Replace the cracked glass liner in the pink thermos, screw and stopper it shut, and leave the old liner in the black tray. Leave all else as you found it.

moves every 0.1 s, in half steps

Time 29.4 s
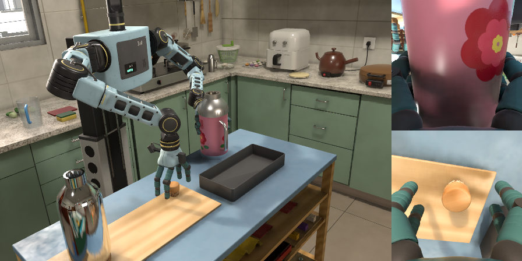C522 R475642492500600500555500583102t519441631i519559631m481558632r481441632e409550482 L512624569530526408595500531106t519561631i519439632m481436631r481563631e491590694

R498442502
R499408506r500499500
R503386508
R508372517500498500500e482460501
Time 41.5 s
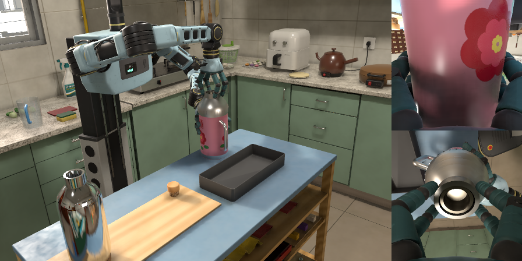C522 R511589568500600500432500573048t519469631i519532631m481533631r481467631e455531516 L512624569530526408595500531106t519561631i519438631m481435630r481562631e491590694

R496498499500432500500t500509498i500485497m500486497r500515497
R496498499500394500500t500518496i500472492m500472492r500529492
R496498499500372500500t500524492i500465486m500463486r500538485
R496498499500364498500i500466487r500537486
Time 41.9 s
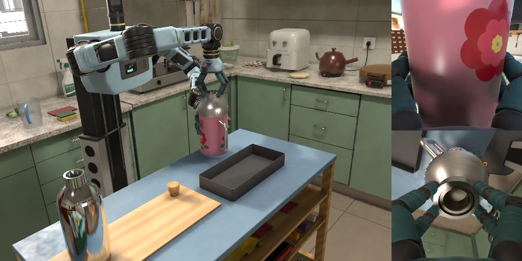C522 R511589568500600500403500524042t520471630i519529631m481530631r481469631e456533516 L512624569530526408595500531106t519561631i519438631m481435630r481562631e491590694

R496498501500364500500t499522493i500467487m500466487r500536486
R496498501500364500500t499521494i500468488r500534487
R496498501500362500500t499520494m500467488
R496498499500362500500
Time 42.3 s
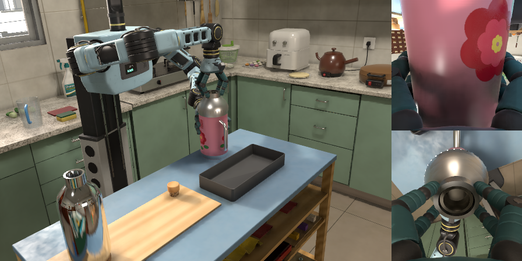C522 R511589568500600500415499448042t520471630i519529631m481530631r481469631e456535516 L512624569530526408595500531106t519561631i519438631m481435630r481562631e491590694

R496498499500362500500i500469489m500468488r500533488
R496498499500362500500e500508498
R494498499500362500500
R494498499500362500500
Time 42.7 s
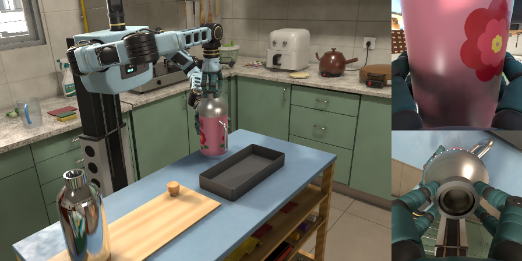C522 R512589569500600500477500403042t520471630i519529631m481530631r481469631e457537515 L512624569530526408595500531106t519561631i519438631m481435630r481562631e491590694

R494498499500364500500
R494498499500364500500 Lm500546503r500460503
R494498499502364500500
R494498499500362500500
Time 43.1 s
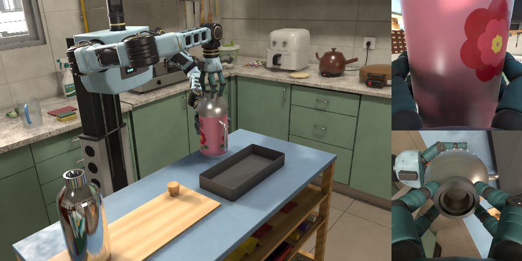C522 R511589569500600500553500415042t520471630i519529631m481530631r481469631e457538515 L512624569530526408595500531106t519561631i519438631m481435630r481562631e491590694

R496498499500362500500
R496498499500362500500
R496498499500362502500
R494498497500362502500
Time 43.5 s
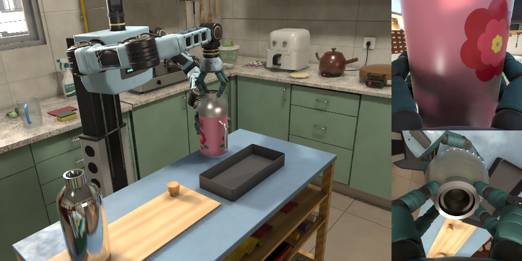C522 R512589569500600500598500478042t520471630i519529631m481531631r481469631e457540515 L512624569530526408595500531106t519561631i519438631m481435630r481562631e491590694

R494498497500364500500
R494494497500386500500
R496488497500428500500
R496486497
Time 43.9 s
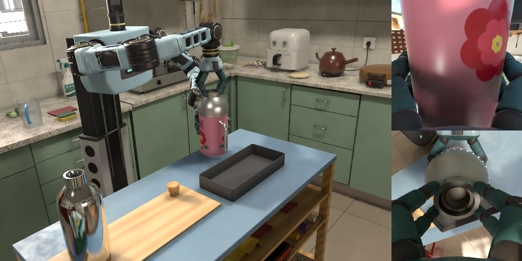C522 R511588569500600500593500536042t520471630i519529631m481531631r481469631e457541515 L512624569530526408595500531106t519561631i519438631m481435630r481562631e491590694

R496488499
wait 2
R498498500
hold
R498494500
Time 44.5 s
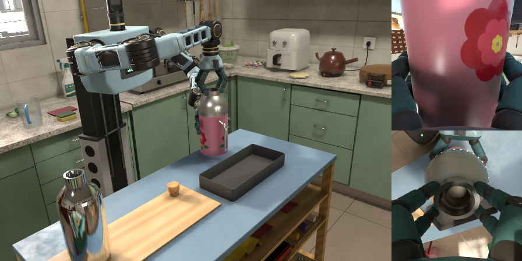C522 R511587569500600500593500538042t520471630i519529631m481531631r481469631e457541515 L512624569530526408595500531106t519561631i519438631m481435630r481562631e491590694

R498472500
R496446499
R496418499
R494404497
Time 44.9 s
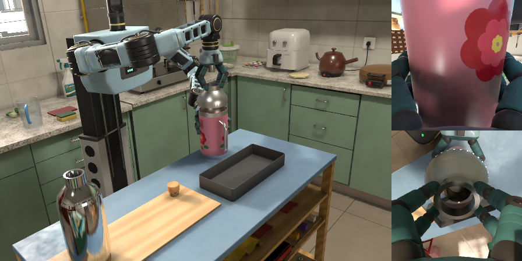C522 R511580569500600500593500538042t520471630i519529631m481531631r481469631e457537516 L512624569530526408595500531106t519561631i519438631m481435630r481562631e491590694

R489416490500502500500
R477440476500506500500
R453470451500512500500e463484452
R430488425500518500500
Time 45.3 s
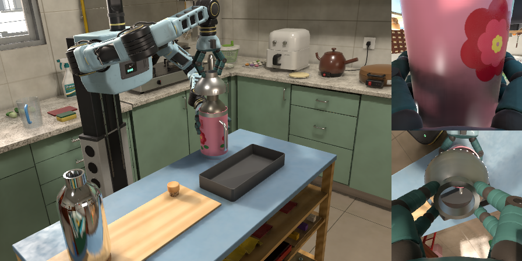C522 R508568565500600500594500535042t520471630i519529631m481530631r481469631e454532514 L512624569530526408595500531106t519561631i519438631m481435630r481562631e491590694

R409502402500522500500
R399512392500524502500
R399528392500526502500
R405546401500524502500
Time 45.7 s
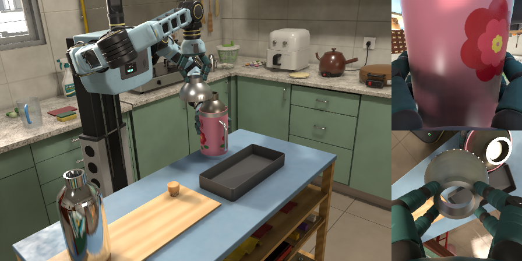C522 R494570549501600500597499523042t520471630i519529631m481530631r481469631e440534497 L512624569530526408595500531106t519561631i519438631m481435630r481562631e491590694

R418572413500522502500
R428594427499518504500
R442614441499514504500e419548458
R454624455500512502500t499519495i501469489m501468489r501532489
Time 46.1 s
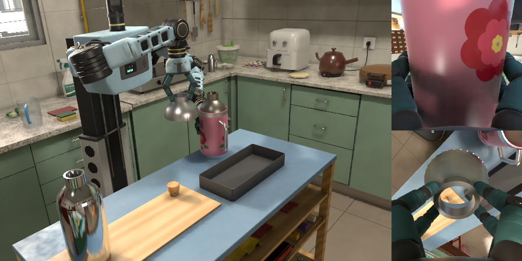C522 R482584535501600500599499512042t520471630i519529631m481530631r481469631e424542487 L512624569530526408595500531106t519561631i519438631m481435630r481562631e491590694

R464630467500508502500i501469489m501468489r501532489
R473630476500506502500i501469489m501468489r501532489
R478630483i501469489m501468489r501532489
R484628487500504500500i501469489m501468489r501532489 Li500540503m500547503r500461503
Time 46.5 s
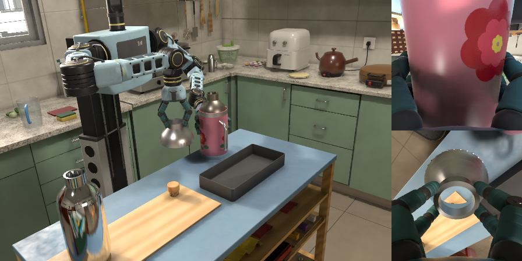C522 R477606530499600500600500508042t519471630i519529631m481530631r481469631e417551484 L512624569530526408595500531106t519561631i519438631m481435630r481562631e491590694

R487624490i501469489m501468489r501532489
R491618495i501470489m501468489r501532489
R494608497i501470489m501468489r501532489
R496594499i501469489m501468489r501532489
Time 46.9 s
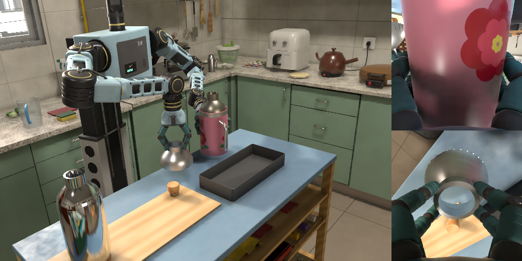C522 R476626529499600500600501506042t519471630i519529631m481530631r481469631e415558484 L512624569530526408595500531106t519561631i519438631m481435630r481563631e491590694

R498570500i501469489m501468489r501532489
R498546500i501469489m501468489r501532489e508508503
Ri501469489m501468489r501532489e504500501
Ri501469489m501468489r501532489
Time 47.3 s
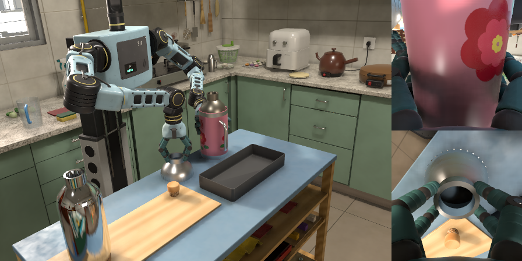C522 R476636529499600500600500506042t519471630i519529631m481530631r481469631e416561485 L512624569530526408595500531106t519561631i519438631m481435630r481563631e491590694

Ri501470489m501468489r501532489
Ri501470489m501468489r501532489
Ri501470489m501468489r501532489
Ri501470489m501468489r502532489
R500502502t499510498i501484496m501483496r501517496
R500502502500502500500t500499500i500499500m500499500r500499500
R498502502500504500500t500498500i500502500m500502500r500498500
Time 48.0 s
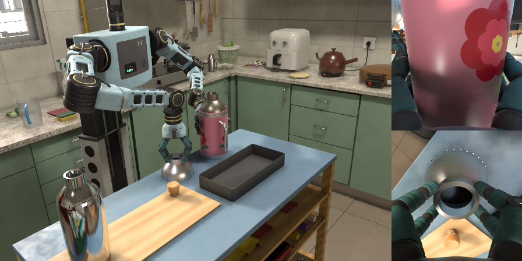C522 R476636529500600500600500506045t519469630i519530631m481531631r481467631e416561485 L512624569530526408595500531106t519561631i519438631m481435630r481563631e491590694

Rt500497500i500504500m500504500r500497500
R498500502500504500500t500490500i500511500m500510500r500491500
R498496500500504500500t499478500i500523500m500521500r500479500
R498478500t499483500i500518500m500517500r500483500
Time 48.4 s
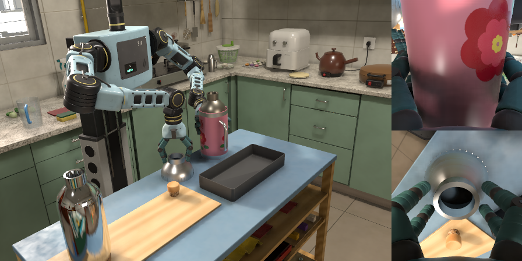C522 R476636529500600500600500503075t519454631i519545631m481545632r481454632e416561485 L512624569530526408595500531106t519561631i519438631m481435630r481563631e491590694

R498450500t499491500i500511500m500510500r500490500
R500418502i500503500r500498500
R503390505
R506370511
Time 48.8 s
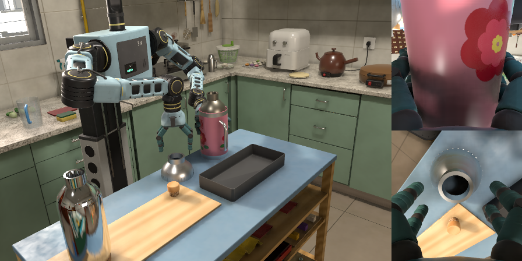C522 R476622529500600500600500503085t518450631i519551631m481551631r481449631e415557484 L512624569530526408595500531106t519561631i519438631m481435630r481563631e491590694

R514360518
R524358530
R534360541
R550368558e582448530
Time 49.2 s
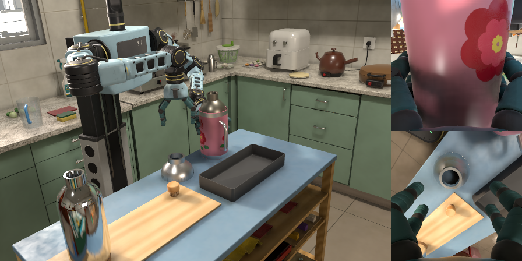C522 R480602533501600500600499503085t518450631i519551631m481551631r481449631e420550485 L512624569530526408595500531106t519561631i519438631m481435630r481563631e491590694

R566382576e601444545
R581404593500498500500
R593426609
R600444616500496500500
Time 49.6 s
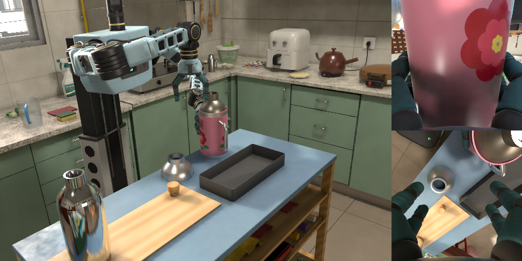C522 R494584549500600500600500504085t518450631i519551631m481551631r481449631e438541494 L512624569530526408595500531106t519561631i519438631m481435630r481563631e491590694

R604456618
R593464609
R574472588
R548482560501498496500
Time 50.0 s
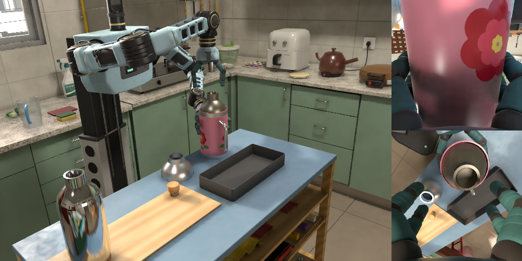C522 R509578566498600500600502505085t518450631i519551631m481551631r481449631e454537512 L512624569530526408595500531106t519561631i519438631m481435630r481562631e491590693

R524490530
R508496511
hold
hold
hold
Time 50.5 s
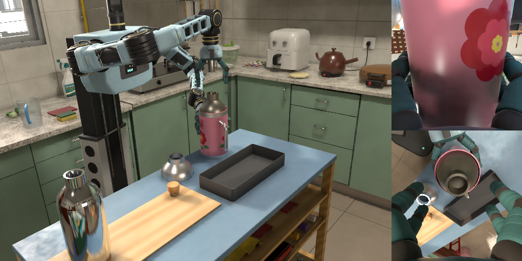C522 R511577569500600500600500506085t518450631i519551631m481551631r481449631e457536516 L512624569530526408595500531106t519561631i519438631m481435630r481562631e491590694

R498524500t500513501i500488500m500489500r500511500
R500550500
R500568500t500512500i500489500m500489500r500510500
R498570500t500511500i500489500m500489500r500511500
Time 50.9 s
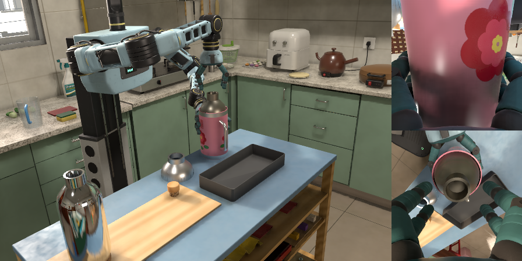C522 R512582569500600500600500506065t518461632i519542631m481543631r481457632e457539516 L512624569530526408595500531106t519561631i519438631m481435630r481562631e491590694

R498552500t500511500i500488500m500489500r500511500
R496534499t500512500i500488500m500488500r500511500
R496516499t500513500i500488500m500488500r500512500
Rt500506499i500488499m500487499r500513499
